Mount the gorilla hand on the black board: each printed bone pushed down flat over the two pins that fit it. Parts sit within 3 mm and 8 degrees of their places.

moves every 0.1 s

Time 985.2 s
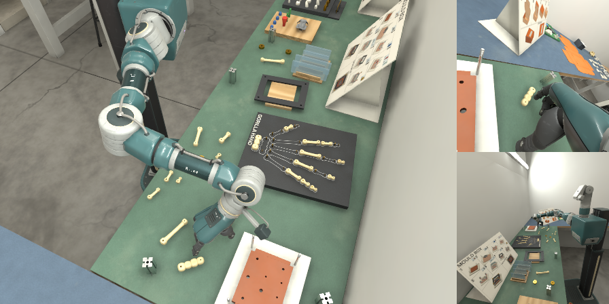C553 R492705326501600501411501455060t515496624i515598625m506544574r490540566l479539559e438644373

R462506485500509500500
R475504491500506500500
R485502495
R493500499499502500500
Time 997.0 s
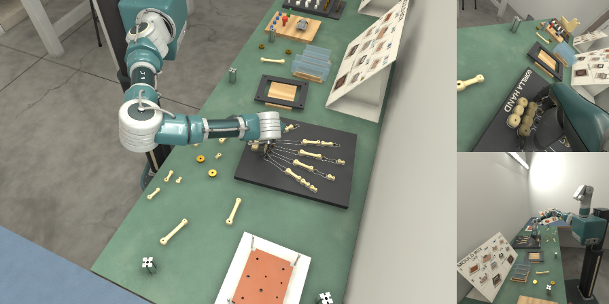C553 R531710414500600499530501595052t515501624i515592625m506544569r490541560l478540555e451641374

R498489500m500499505l501499504
R499485501r500500504
R500485501r500500502l500500502
R500489501m500500501
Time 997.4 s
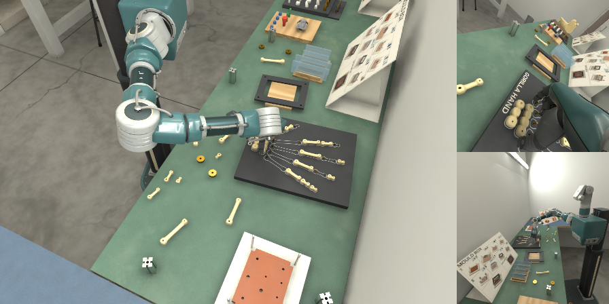C553 R531705414500600499530501595052t515501624i515593626m506543574r490540565l479539559e450641373

R500495501r500500501
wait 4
R499500501
hold
R499500501
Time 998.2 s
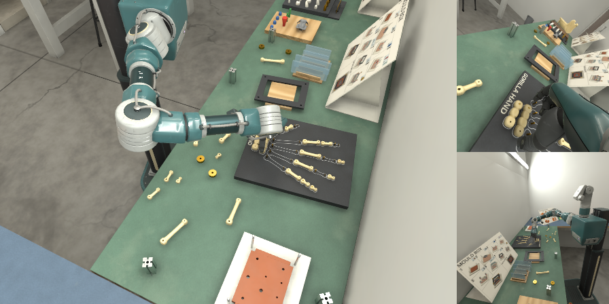C553 R532704414500600499530501595052t515501624i515593625m506543574r490540566l479539559e450640373

hold
hold
R496499502500496500500t500506500i500495500
R491498504500490500500t500512500i500489500
R484496507500482500500t500512500i500489500
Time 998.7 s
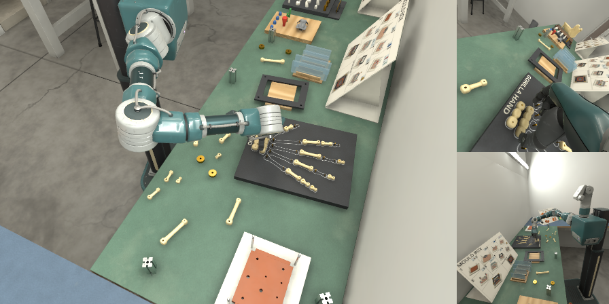C553 R529704414500600499522501598039t515510624i515584626m506543574r490540566l479539559e450640373

R477494510500474500500t500511500i500489500
R473495512500469500500t500510500i500488500
R472497513500466500500t500509500i500488500
R471499513500464500500t500509500i500488500e510495502
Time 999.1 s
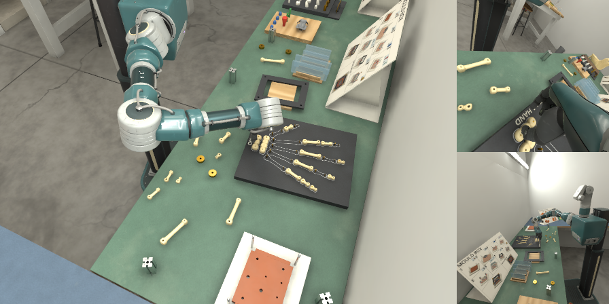C553 R519702419501600499478501598020t515522624i515570626m506543574r490540566l479539559e451641374

R470501512500464501500t500509500i500494500
R470504512500466501500t500500499i500497499
R471508511500468501500t500505499i501491498m500500499r500500499l500500499
R475510510500473500500t500503500i500499500m500501500r499500500l501500500
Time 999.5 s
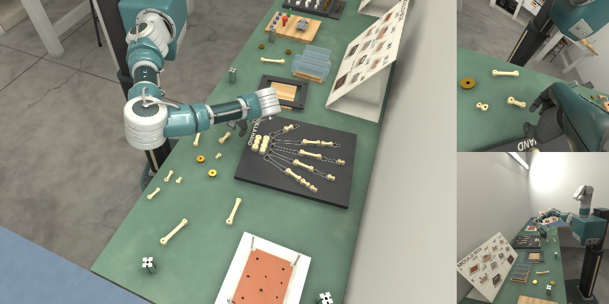C553 R509704423501600500440500580012t515526624i515563625m506543574r490540566l479539559e454639374

R480510508500479500500t500504500i500497500r500500499
R486507506500486500500t501509498i501493498m500500497r500500497l500500498
R491504504500491500500t500499500i500501500m500499500r500500501l500500501
R496502503t499498501i499505501m500500501l500500501
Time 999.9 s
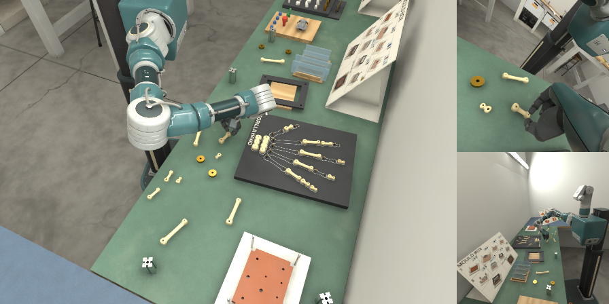C553 R502707425501600500423501564005t515532623i516560624m506543573r490540565l479539559e456640374

R498501502499498500500t499496501m500500502r500500502
hold
R499499501
hold
hold
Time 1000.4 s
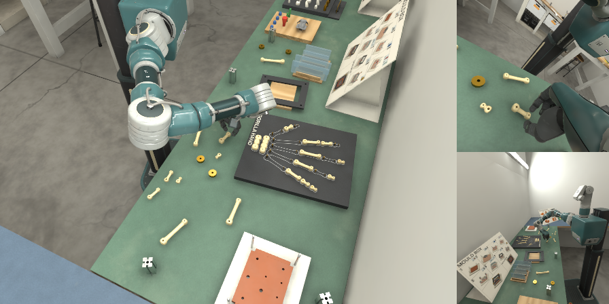C553 R502708425501600500423501563009t515530624i515564625m506544574r490540566l479539560e456640374

R491504501
R484509500
R485512500
R494512500
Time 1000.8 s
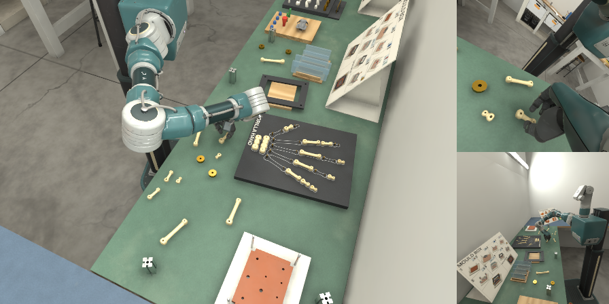C553 R498711425501600500423501563009t515530624i515564625m506544574r490540566l479539560e452642374

R499511502e504499501
R500509502
R499506501500500500500
R499504501
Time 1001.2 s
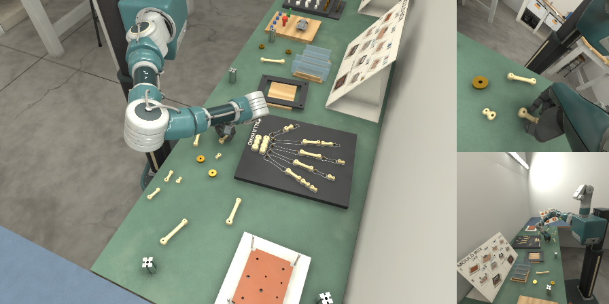C553 R498715425501600500423501563009t515530624i515564625m506544574r490540566l479539560e454641374

hold
hold
R499500501
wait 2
Rt500504500i500495500
hold
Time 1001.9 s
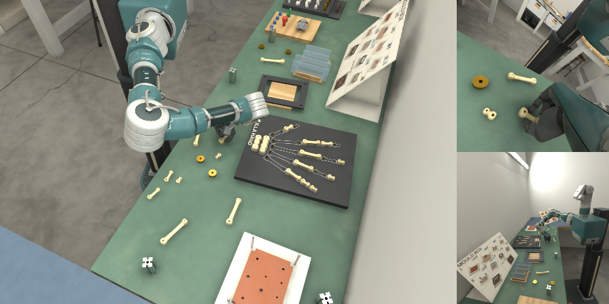C553 R498715425501600500423501563008t515530624i515563626m506544574r490540566l479539560e454642374

Rt500504500i501495500
Rt500503500i501495500
Rt500503500i501495500
Rt500503500i500494500
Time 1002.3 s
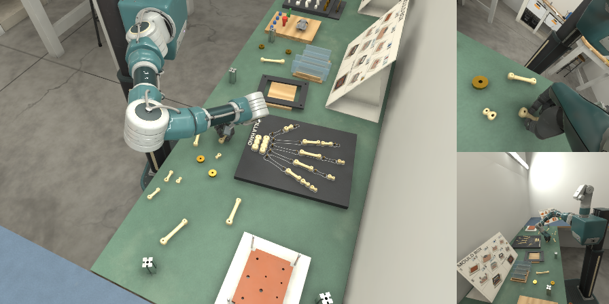C553 R498715425501600500423501563001t515534624i516558626m506544574r490540566l479539560e454642374

Rt500501500i500496499
Rt501506498i501492497m500500498r500500498l500500499
Rt501512496i502488495m500500497r500500497l500500497
Rt501513495m500500497r500500497l501500497
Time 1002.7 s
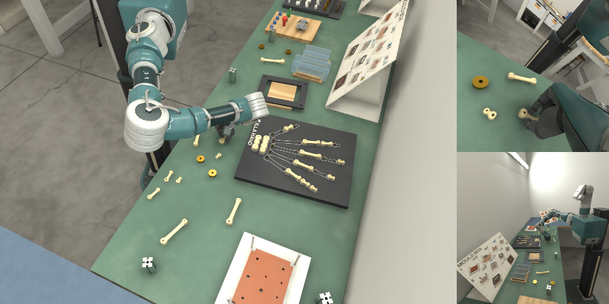C553 R498715425501600500423501563000t515534624i516555626m506544573r490540565l479539559e454642374

Rt501514495i502488495m500500497r500500497
Rt502513496m500500497r500500497l501501498
Ri502487495m500500497r500500497l501500498
Rm500500497r500500497l500500498
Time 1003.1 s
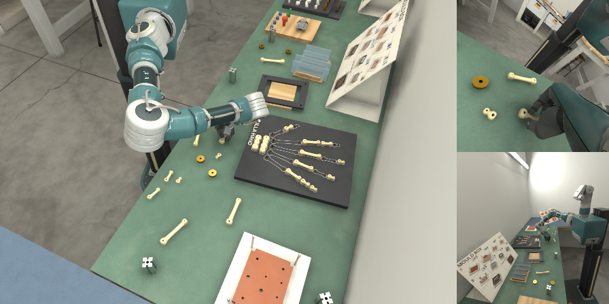C553 R498715425501600500423501563000t515535624i516555625m506544569r490540561l479540555e454642374

R499498501
R499497501m500500497r500501497l500500498
R499494502
R499491502t502513496i502488496m500500497l500501498
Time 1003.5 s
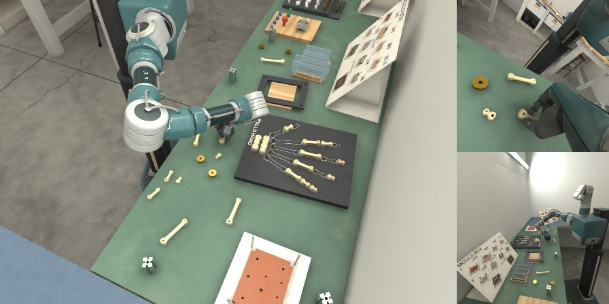C553 R498714425501600500423501563000t515537624i516554625m507544565r490541558l479540553e453641374

R500486502
R500482502t501504499i501495498m500501499r499502499l500501499
R499484502t501506498i501493497l500501500
R499491502t500500502i500501502m500499511r500499509l501498508
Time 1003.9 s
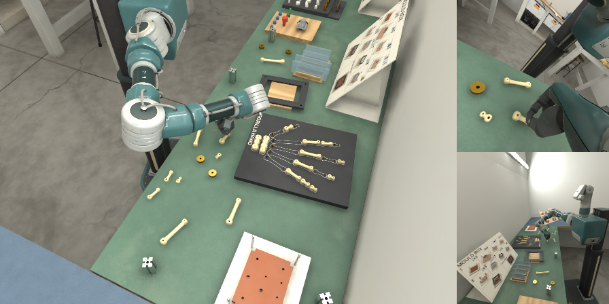C553 R498708425501600500423501563000t515540623i517550624m507545564r490542557l478541551e452641374

Rl501498508
Rt500503501
Rt501504499i501496499
Rt501508497i501493497m500500499r500500499l500500499
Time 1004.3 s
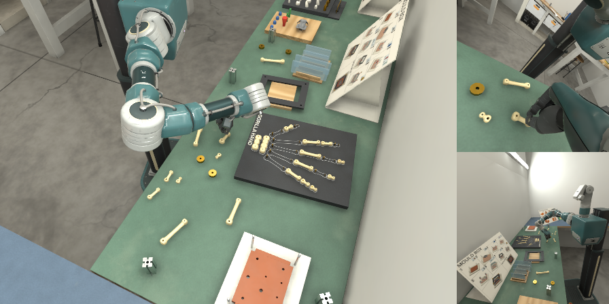C553 R498707425501600500423501563000t514540625i517551626m507543574r490540566l479539559e452641374

Rt501511496i501490496m500500497r500500497l500500498
Rt502514495i502486495r500500498l501500498
R501499501500499500500t502511496i502489496r500500499
R503498501500498500500t502501498i500500499m500500501r500500501l500500501
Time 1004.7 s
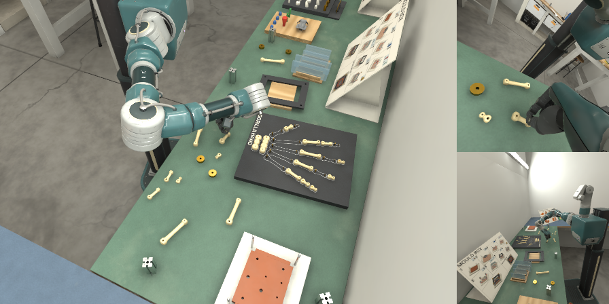C553 R498707425501600500422501563000t514541624i518550625m507543572r490540563l479539557e452640374

R506498501500496500500t501491500i498511500m500500502r500500502
R508499502500495500500t501489500i498514500m500500502r500500502l500500502
R508500502500495500500
R506500501500496500500i499505500r500500501l500500501
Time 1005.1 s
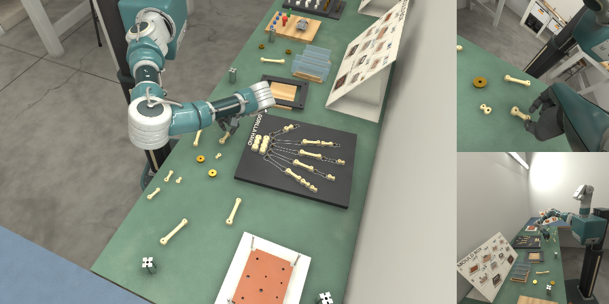C553 R501707425500600500419500558007t515531624i516563625m507543574r490540565l479539559e457640374

hold
R500500501
hold
hold
R498500501
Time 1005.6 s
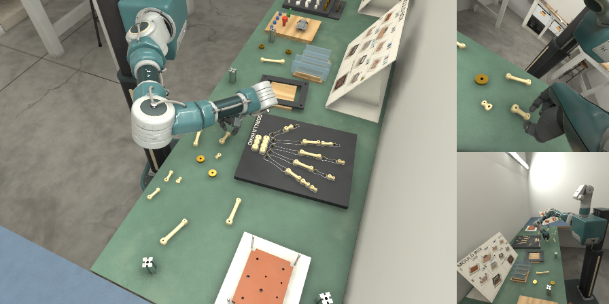C553 R502707425500600500418500557009t515529624i515564625m507543574r490540566l479539560e458640375

R492505500
R486510500
R488512500
R495511500
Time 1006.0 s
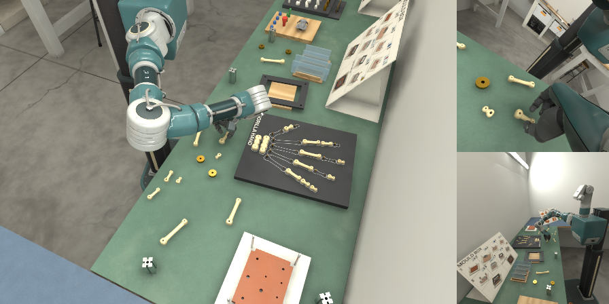C553 R498711425501600500418500557009t515529624i515564625m507543574r490540566l479539560e455641374

R500511500
R500510500
R499507500
R499504500
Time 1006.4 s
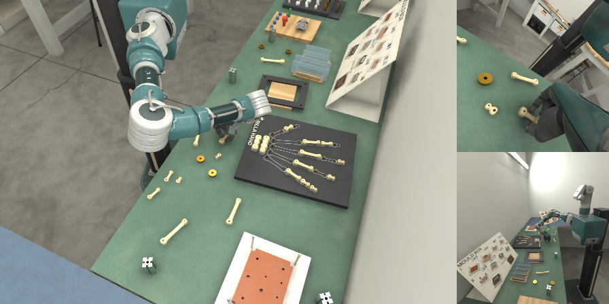C553 R498715424500600500418500557009t515529624i515564625m507543574r490540566l479539560e456642374

hold
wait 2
Rt500504500i500496500
hold
Rt500504500i501496500
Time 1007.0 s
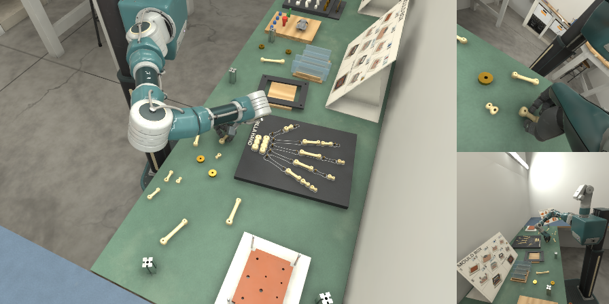C553 R499715424500600500418500557005t515532624i515561625m507543574r490540566l479539560e456642374

Rt500503500i501496500
Rt500503500i501496500
Rt500503500i500496500
Rt499500500i500499500
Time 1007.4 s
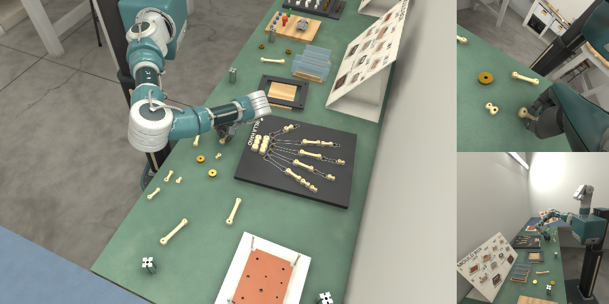C553 R498715424500600500418500557001t515535624i516558626m507543574r490540566l479539560e456642374

Rt500505498i500495498m500500499r500500499l500500499
Rt501510497i502490496m500500497r500500497l501500497
Rt502512496i502489496
Rm500500497r500500497l501501497
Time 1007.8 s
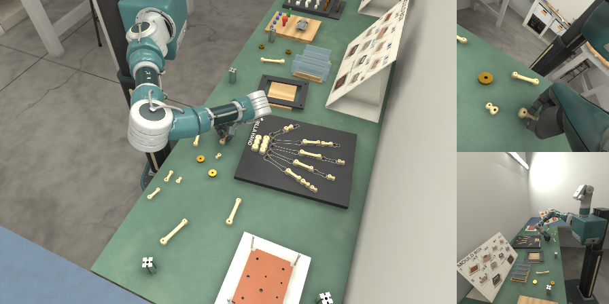C553 R499715424500600500418500557000t515536624i517556625m507543571r490540564l479539557e456642374

Rt501512496i501489496m500500497r500500497l501500497
Rm500500497r500500497l500500498
Rm500500497r500500497l500500498
hold
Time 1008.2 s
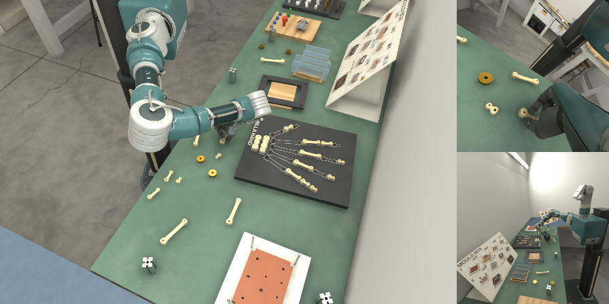C553 R499715424500600500418500557000t515536624i516556625m507544568r490540560l479539554e456642374

R499498502i502489496m500500497r500501497l500501498
R499494502
R500490501m500500497l500501498e498495500
R500487501t502510497m500501498r499501499
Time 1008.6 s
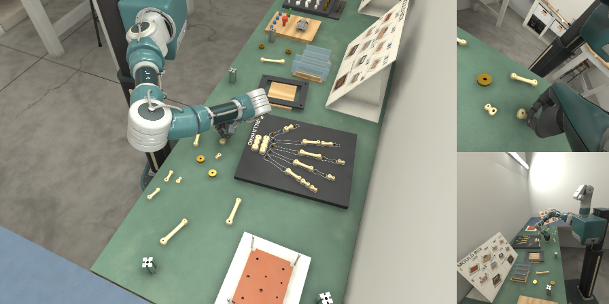C553 R499713424501600500418500557000t515542622i517550623m507544565r490541557l479540552e455641374

R499484501t501502499i501497499l500501499
R499485501t501504499i501496499r499502500l500501500
R499491501t500499502i499502502m499499511r500499509l501498508
Rt500499502i499501502
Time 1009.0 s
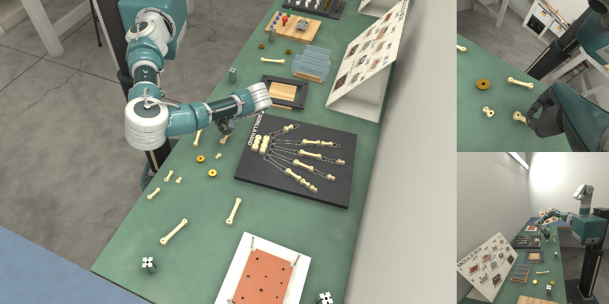C553 R499708424501600500418501557000t515540623i517552625m506544566r490541559l479540553e454640374

Rt500501501i499498501
Rt500503500i500498500r500500502l500500502
R500499501t501503499i501497499
R502499501t501499499i500501499
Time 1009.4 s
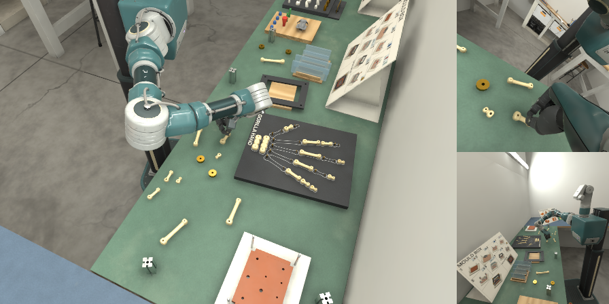C553 R499708424500600500418500557000t515540624i517552626m506543574r490540566l479539560e454640374

R504499502t501494500i499508500
R507499503t500490500i498511500
R509499503i499510500
R508500503
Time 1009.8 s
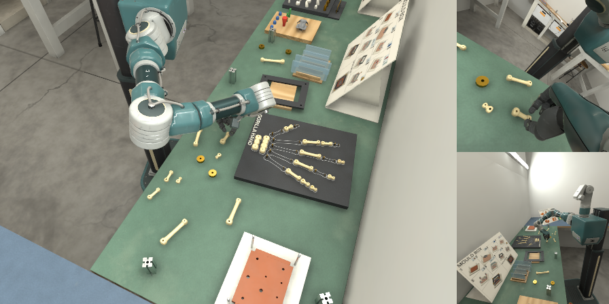C553 R501707425500600500418500557006t515531624i515561625m506544575r490540566l479539560e457639375

R504501502
R501500501
hold
hold
hold
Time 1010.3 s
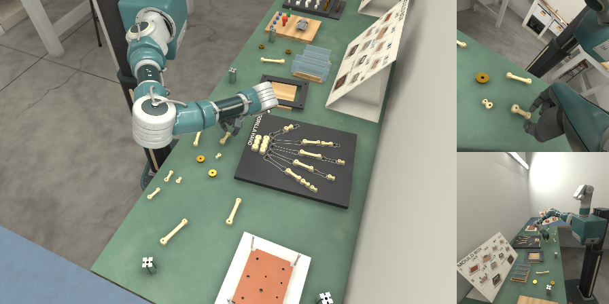C553 R503708425500600500418500557009t515530624i516564625m506544575r490540566l479539560e459639375

R492505500500496500500
R486510499500493500500
R488513499500494500500
R495512501
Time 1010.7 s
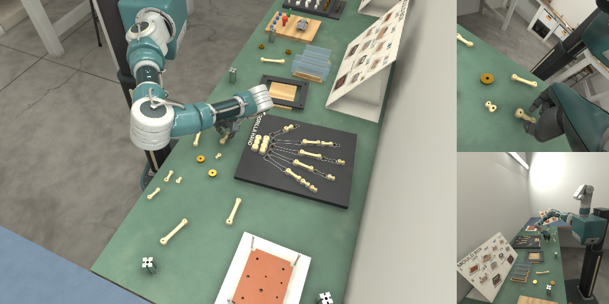C553 R499712424501600500414500551009t515530624i516564625m506544575r490540566l479539560e457641374

R499511501
R499510501
R499507501
R499504502
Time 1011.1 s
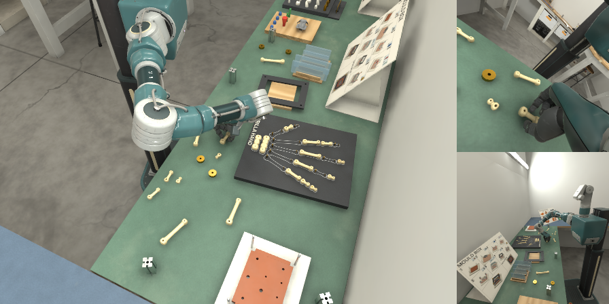C553 R499715425500600500414500551009t515530624i516563625m506544575r490540566l479539560e458642375

R500502502
hold
hold
Rt500505500i500497500
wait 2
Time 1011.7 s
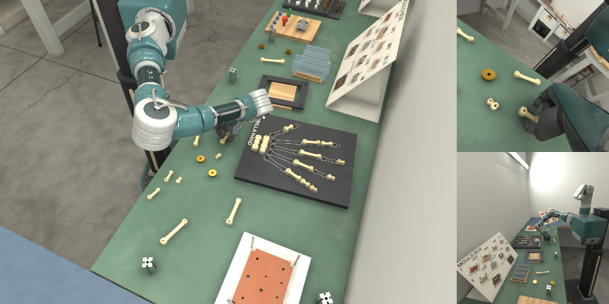C553 R499715425500600500414500551006t515532624i516563625m506544574r490540566l479539560e459642375

Rt500505500i500496500
Rt500504500i500496500
Rt500504500i500495500
R500501501t500505500i500494500
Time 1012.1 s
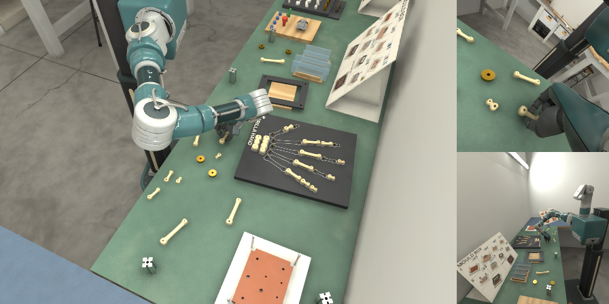C553 R499715425500600501414500551001t515536624i516561626m506544574r490540566l479539560e459642375

R500500501i501494500
R499497501499500499500t500502499i501495498
R499493501t500507497i501491496m500500498r500500499l500500499
R498486501t501513495i501488495m501500497r500500497l501500497e494494499
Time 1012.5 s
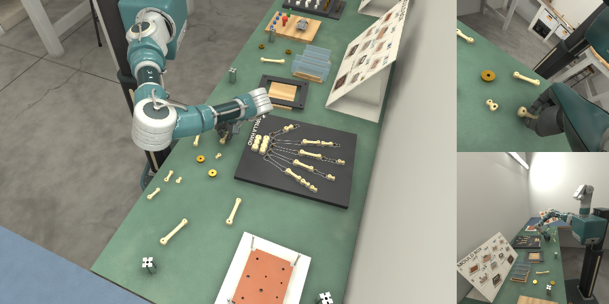C553 R499714425500600500414500551000t515536625i516558625m506544574r490540566l479539559e458641375

R499481501t502514495i502488496
R499484501m500500497r500500497l501501497
R499491501m500500497r500500497l501500497
Rm500500497l500500498
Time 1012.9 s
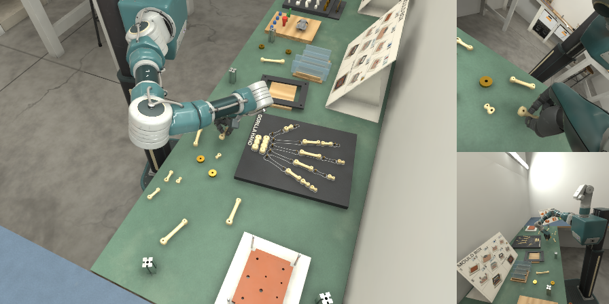C553 R499708425501600500414501551000t515538624i516558626m506544571r490540562l479539556e456640374

Rm500500497r500500497l500500498
hold
R500500501m500500497r500501497l500501498
R506497501499503500500
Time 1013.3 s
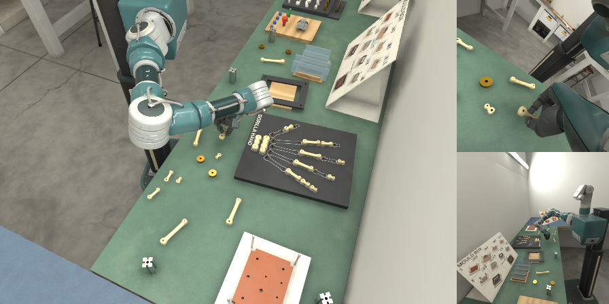C553 R499708425501600500414501551000t515538624i516558626m507544567r490540559l479540553e457639374

R515493502499506499500m500500497r500501498l500501498
R530487503498512499500
R542484504498517499500
R554485505498521499500m500501498r500501499l500501499e531489510
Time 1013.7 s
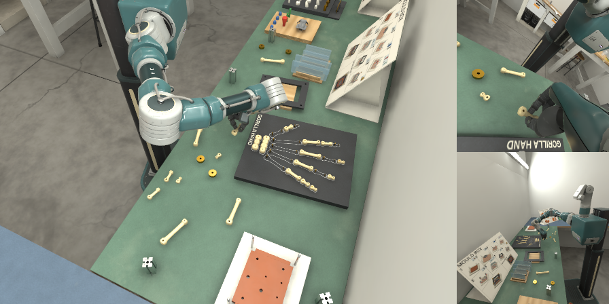C553 R512703425501600497425503566000t515538624i516558626m507544564r490541557l478541551e463638376

R560490506498523499500e536490513
R558496505498523499500e535492514
R551502503498521499500
R541507502497516499500
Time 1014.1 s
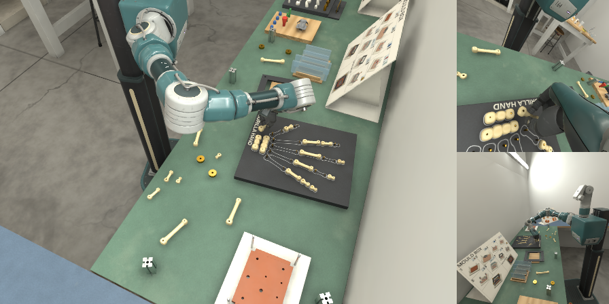C553 R535702426500600494448505585000t515538624i516558626m507545562r490542556l478542550e477634381

R533508502497512499500
R522507503498508499500
R513504502498506499500
R505502502
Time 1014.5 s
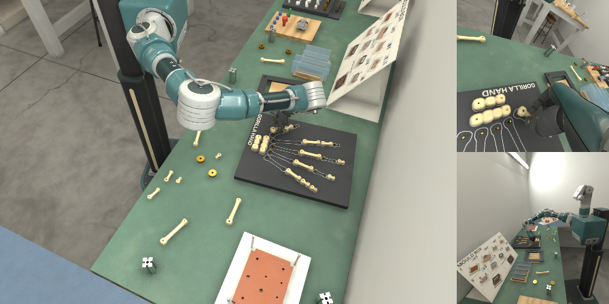C553 R544705427499600491458508590000t515538624i516558626m507545562r490542556l478542550e484635385

hold
hold
hold
R498501500500501499500
R498502500
